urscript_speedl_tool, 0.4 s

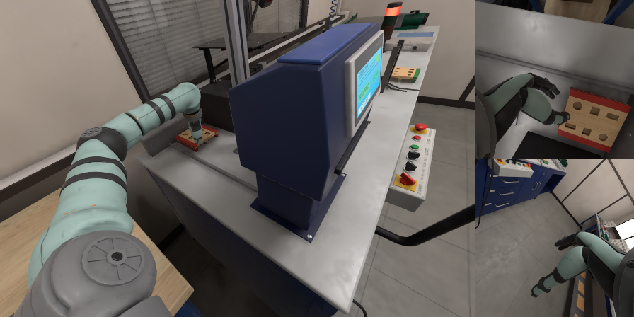R 598 278 -369, 0 100 0, 65 0 76, 81, tips 13 -10 103, 18 89 104, 3 90 105. L -232 397 644, -28 62 73, -23 -78 58, 38, tips 13 -15 104, 20 -65 105, 5 -66 105. Base. Head 41 32. Camera 497, -9 65 75, 99 14 0

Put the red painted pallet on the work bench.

speedl(in_tool([0.000, 0.000, 0.000, 0.00, 0.00, 0.00]), a=5) # right
rq_move(0) # right
set_thumb([0.000, 0.000, 0.000]) # right
set_index([0.000, 0.000, 0.000]) # right
set_middle([0.000, 0.000, 0.000]) # right
speedl(in_tool([-0.022, -0.017, 0.066, 0.00, 0.00, 0.00]), a=5) # left
rq_move(163) # left
set_thumb([-0.002, 0.023, 0.004]) # left
set_index([0.000, 0.000, 0.002]) # left
set_middle([0.000, 0.002, 0.002]) # left
set_base([0.000, 0.000, 0.000])
set_head([0.00, 0.00])
